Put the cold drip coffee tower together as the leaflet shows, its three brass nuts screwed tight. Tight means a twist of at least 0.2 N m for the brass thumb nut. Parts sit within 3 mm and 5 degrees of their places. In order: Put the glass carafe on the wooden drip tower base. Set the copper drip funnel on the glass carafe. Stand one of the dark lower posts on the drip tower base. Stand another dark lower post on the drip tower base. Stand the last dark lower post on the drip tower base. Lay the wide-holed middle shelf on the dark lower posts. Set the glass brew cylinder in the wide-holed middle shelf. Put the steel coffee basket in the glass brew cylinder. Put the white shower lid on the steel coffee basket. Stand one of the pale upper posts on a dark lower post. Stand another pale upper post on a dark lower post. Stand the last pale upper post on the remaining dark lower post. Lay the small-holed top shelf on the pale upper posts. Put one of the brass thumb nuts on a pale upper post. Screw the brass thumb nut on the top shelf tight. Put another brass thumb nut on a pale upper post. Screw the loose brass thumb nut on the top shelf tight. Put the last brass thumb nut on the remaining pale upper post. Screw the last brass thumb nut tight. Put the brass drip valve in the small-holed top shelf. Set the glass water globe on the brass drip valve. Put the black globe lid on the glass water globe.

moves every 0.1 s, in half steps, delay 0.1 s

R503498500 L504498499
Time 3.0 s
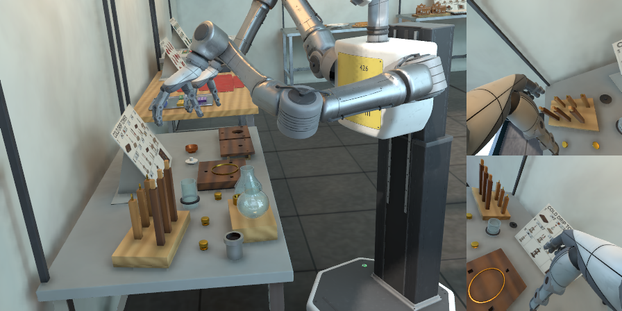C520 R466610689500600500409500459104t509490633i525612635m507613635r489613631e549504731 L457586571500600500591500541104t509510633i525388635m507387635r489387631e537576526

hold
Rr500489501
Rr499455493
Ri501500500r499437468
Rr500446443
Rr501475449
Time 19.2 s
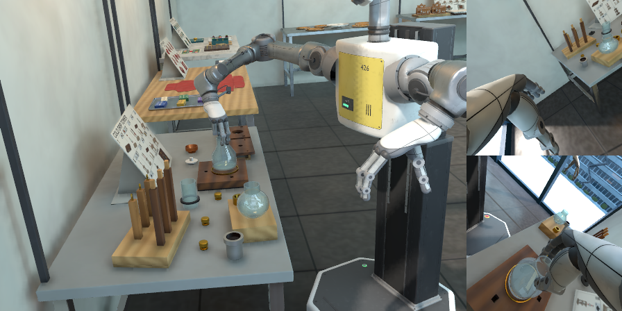C520 R481640673501600500529500404040t514522634i526577635m507578635r489546560e530568755 L574601463500600500600500502104t509510633i525388635m506387635r489387631e673593480

R500512500t500529492
R503510500t500529492
R503510500t500529492
R503508500t500529492
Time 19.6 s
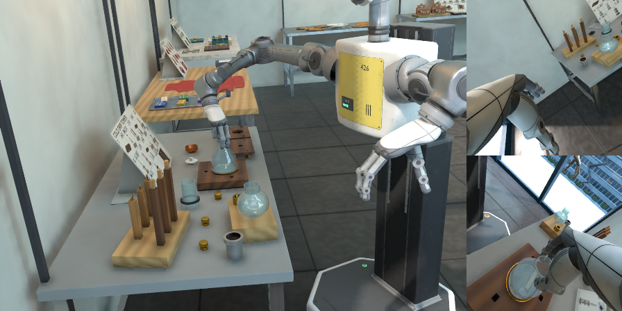C520 R481644673501600500529500404040t514522634i526577635m507578635r489546560e530571755 L574601463500600500600500502104t509510633i525388635m506387635r489387631e673593480

R501502501t500529492
Rt500529492m500486496
Rt500529492
Rt500529492
Rt499515497i499492498m500493498
R501498501t500499500i500499500m499500500
Ri500501500
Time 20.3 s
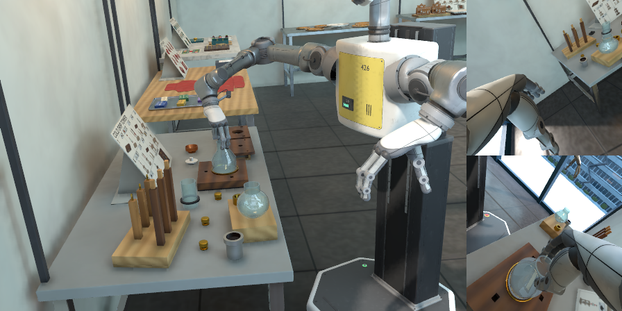C520 R481644673501600500529500404040t514521634i526577635m507578635r489546560e530572755 L574601463500600500600500502104t509510633i525388635m506387635r489387631e673593480

R501498501m500501500
Rt500501500i500501500
Rt500499500i500501500m500501500
R501486501t499496500i500505500m500505500
R501466501t499493500i499509500m500509500r500498505
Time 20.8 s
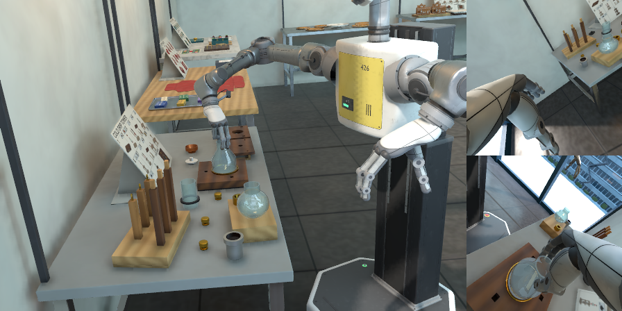C520 R481644673501600500529500404045t513519634i526579636m507580635r489546560e530571755 L574601463500600500600500502104t509510633i525388635m506387635r489387631e673593480

R501454504t499491500i499511500m500511500r500499506
R498452513t499491500i500511500m500510500r500499506
R489460529t499493500i500508500m500507500r500499506
R479470550
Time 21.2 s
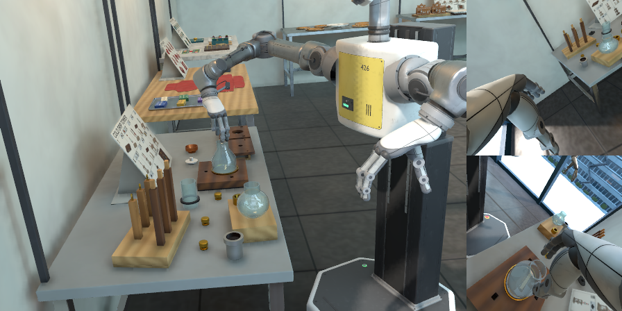C520 R480634675500600500529500404068t512509634i526593636m507593636r489545567e531565755 L574601463500600500600500502104t509510633i525388635m506387635r489387631e673593480

R467484570500510500500r500499503
R455494589500526500500
R449504603500538500500r500500501
R445514610500546500500
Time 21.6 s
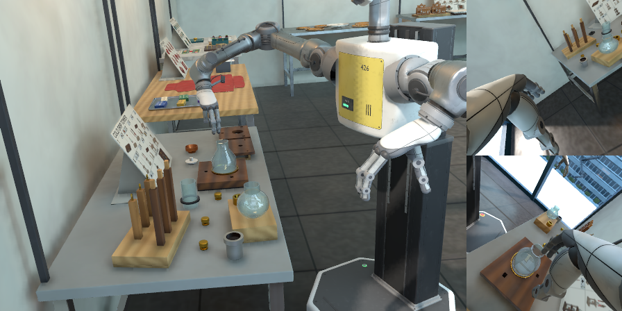C520 R472632691500600500516499401073t511506634i526595636m507595635r489543571e535557756 L574601463500600500600500502104t509510633i525388635m506387635r489387631e673593480

R442522613500548500500
R442528613501548501500
R443534612503548500500e499510501
R447538610503546500500e496526504
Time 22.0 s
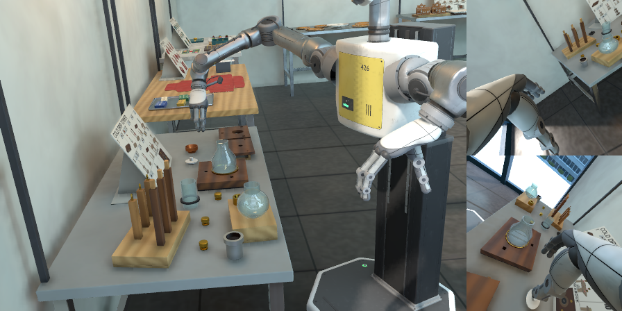C520 R459637715501600499481499402073t511506634i526595636m507595635r489544571e538552756 L574601463500600500600500502104t509510633i525388635m506387635r489387631e673593480

R449540609501544501500e496542507
R453546610501544501500e494556508
R456550602501542501500
R461552592504538502500
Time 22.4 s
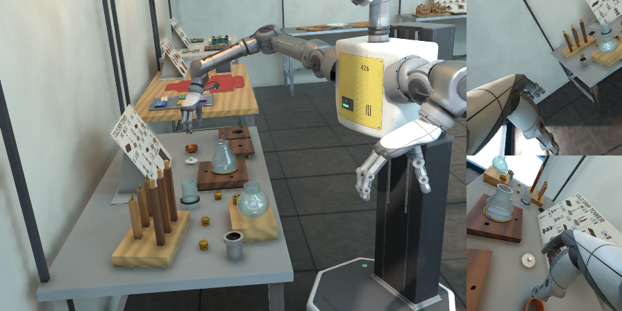C520 R448646739501600498450499413073t511506634i526595636m507595635r489544571e537560757 L574601463500600500600500502104t509510633i525388635m506387635r489387631e673593480

R468550574504532502500
R479546553501524501500
R486544532501516501500
R495542513
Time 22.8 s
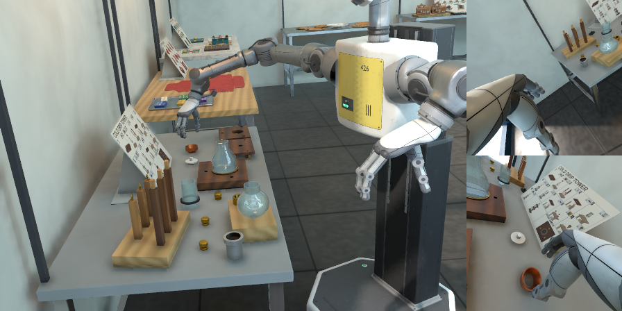C520 R442657754501600498433499426073t511506634i526595636m507595635r489544571e535573757 L574601463500600500600500502104t509510633i525388635m506387635r489387631e673593480

R500532500
R500516497
hold
hold
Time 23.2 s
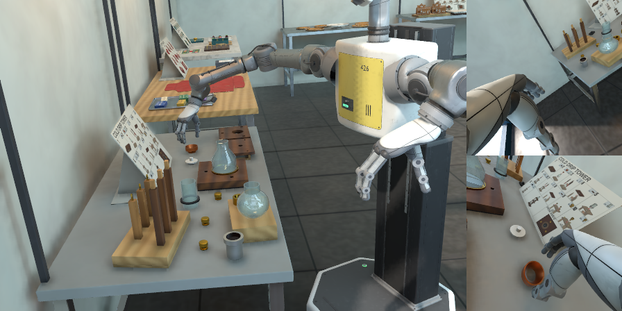C520 R441662755500600499431500427073t511506634i526595636m507595635r489544571e534579757 L574601463500600500600500502104t509510633i525388635m506387635r489387631e673593480

hold
R503514497
R503532497503502500500
R503538497
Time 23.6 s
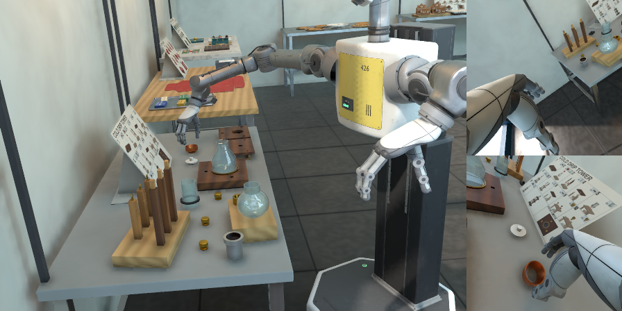C520 R441665755500600500431500427073t511506634i526595636m507595635r489544571e533580756 L574601463500600500600500502104t509510633i525388635m506387635r489387631e673593480

R503532500
R503524500
R503516500
R501506499
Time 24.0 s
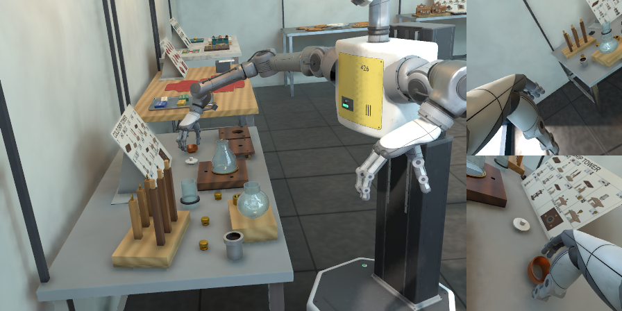C520 R441672755500600501431501428073t511506634i526595636m507595635r489544571e533585756 L574601463500600500600500502104t509510633i525388635m506387635r489387631e673593480

R501500499
hold
hold
R501502501t500502500i500497500m500497500
R500504503t501503500i500496500m500495500
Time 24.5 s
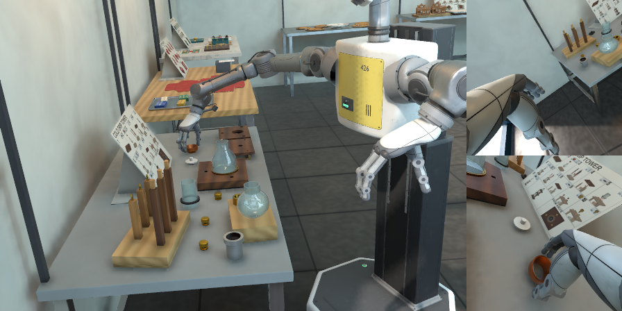C520 R441672755500600501431501428073t511506634i526595636m507595635r489544571e533586755 L574601463500600500600500502104t509510633i525388635m506387635r489387631e673593480

R500502500i500496500m500495500
Rt501503500i500496500m500495500
R503498500t501504500i500496500m500495500
Ri500496500m500495500
